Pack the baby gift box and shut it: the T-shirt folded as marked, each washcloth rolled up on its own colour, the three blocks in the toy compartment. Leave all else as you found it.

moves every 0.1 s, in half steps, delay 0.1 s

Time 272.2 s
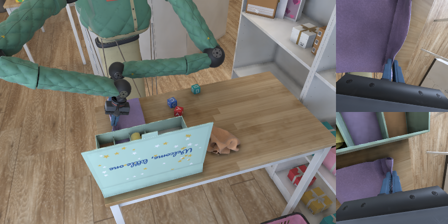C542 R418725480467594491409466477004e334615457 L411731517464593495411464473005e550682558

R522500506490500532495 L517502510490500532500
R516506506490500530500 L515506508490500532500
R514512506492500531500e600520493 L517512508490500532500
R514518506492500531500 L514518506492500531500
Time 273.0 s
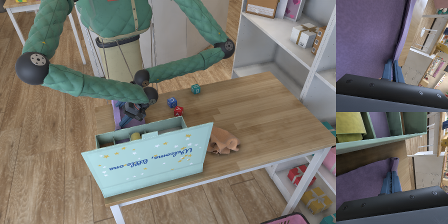C542 R427729482431570482432428484003e371623454 L417735519429568485434427480005e567688587

L496500501
hold
hold
hold
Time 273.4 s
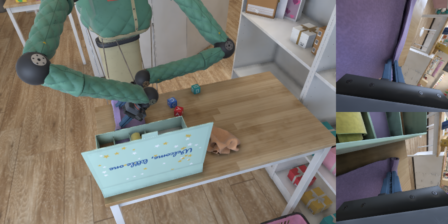C542 R427729482431570482432429484003e371623453 L417735519428568485435427480005e568688587

R505500503 L503498503e506488492
R510500506 L505498505
R512498505 L507498504
R510498506500500500514 L508498506
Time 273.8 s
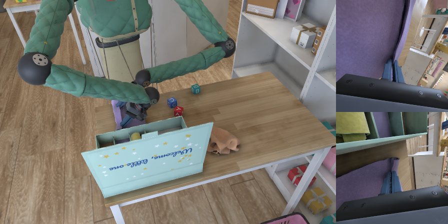C542 R429729482431570482432429484003e372623454 L418735520428568485435427480005e568686587

R505496505500500500507
R499494504500500500515
R496494501
R498494501
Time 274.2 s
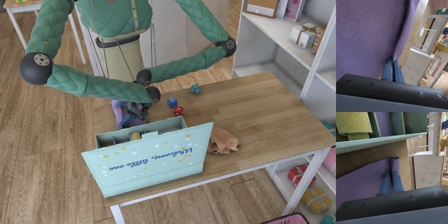C542 R430729483431570482432429484017e373623454 L419735520428568485435427480005e569686588

R507494504499500498500
R514494506500498494500
R516496506502498491500
R514496506502500493500
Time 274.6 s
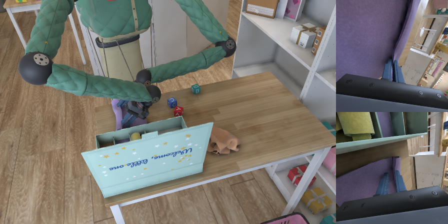C542 R432728483434573482429431483018e373623454 L419735520428568485435427480005e569686588

R510494506502502493500
R507494502504500491500
R502490501505500480500
R501486502506500471500
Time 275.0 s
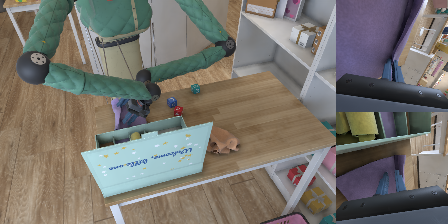C542 R433727484438577483425436481018e372622453 L419735520428568485435427480005e569686588

R499478502509500466500
R499476502509500466500
R498480501509500466500
R498484501511500464500e416488511
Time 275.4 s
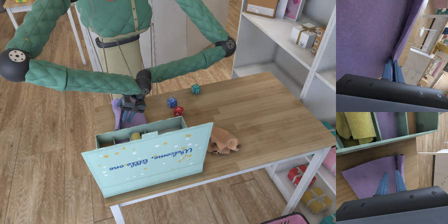C542 R433724484459590489412457478018e356619454 L419735520428568485435427480005e569686588

R496490501509500466500
R494494500508500469506 L501498502
R487498497508500469500
R478500496508500471500
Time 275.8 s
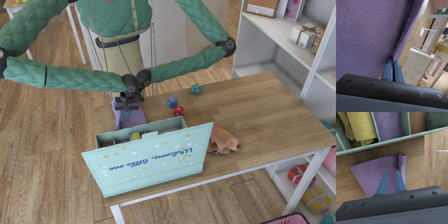C542 R431723483482598495405482476024e337617457 L419735520428568485435427480005e569686588

R472500495508500471500
R469500494508500469506
R465502493508500469500
R465502495509500473500e414492541
